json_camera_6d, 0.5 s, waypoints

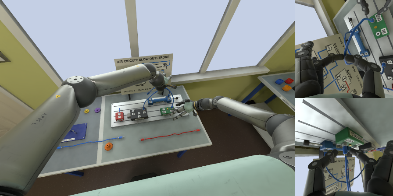R 223 71 907, -65 14 74, -50 66 -57, 29, tips 0 -24 145, 23 102 129, 0 23 147, -23 98 133. L 111 -81 808, 29 6 96, -37 93 5, 0, tips 0 11 129, 23 -82 143, 0 -7 131, -23 -82 143. Base. Camera 847, 0 -62 -79
{"right": {"position": [0.223, 0.071, 0.907], "rotation": [0.571, 0.738, 0.360, -0.496, 0.659, -0.565], "gripper": 0.029, "thumb": [0.000, -0.024, 0.145], "index": [0.023, 0.102, 0.129], "middle": [0.000, 0.023, 0.147], "ring": [-0.023, 0.098, 0.133]}, "left": {"position": [0.111, -0.081, 0.808], "rotation": [0.885, 0.367, -0.286, -0.367, 0.929, 0.055], "gripper": 0.000, "thumb": [0.000, 0.011, 0.129], "index": [0.023, -0.082, 0.143], "middle": [0.000, -0.007, 0.131], "ring": [-0.023, -0.082, 0.143]}, "base": [0.000, 0.000, 0.000]}

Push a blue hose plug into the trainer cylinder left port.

{"right": {"position": [0.224, 0.077, 0.877], "rotation": [0.480, 0.795, 0.371, -0.626, 0.607, -0.490], "gripper": 0.029, "thumb": [0.000, -0.024, 0.145], "index": [0.023, 0.103, 0.130], "middle": [0.000, 0.023, 0.147], "ring": [-0.023, 0.104, 0.127]}, "left": {"position": [0.117, -0.079, 0.809], "rotation": [0.885, 0.367, -0.286, -0.367, 0.928, 0.055], "gripper": 0.000, "thumb": [0.000, 0.008, 0.127], "index": [0.023, -0.082, 0.143], "middle": [0.000, 0.000, 0.127], "ring": [-0.023, -0.082, 0.143]}, "base": [0.000, 0.000, 0.000]}
